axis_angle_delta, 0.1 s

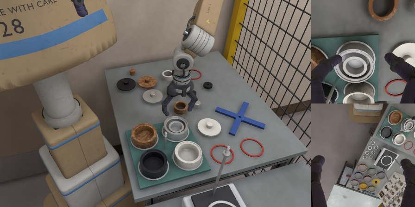R 281 -35 586, 0 0 -100, 0 100 0, 126, tips 0 -74 146, 0 74 147. L 211 358 90, -1 0 -100, 40 91 0, 73, tips 0 45 146, 0 -45 146. Base. Camera 660 -111 740, -57 45 -69, 63 78 -1

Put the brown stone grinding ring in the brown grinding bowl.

right position: 0.0 0.0 0.0; rotation: 0.73 -0.66 -0.18 0.1
left position: -1.7 2.1 -0.1; rotation: 0.04 -0.03 -1.00 9.0; gripper: 7.4; thumb: 0.0 0.0 0.0; index: 0.0 0.0 0.0
base: 0.0 0.0 0.0
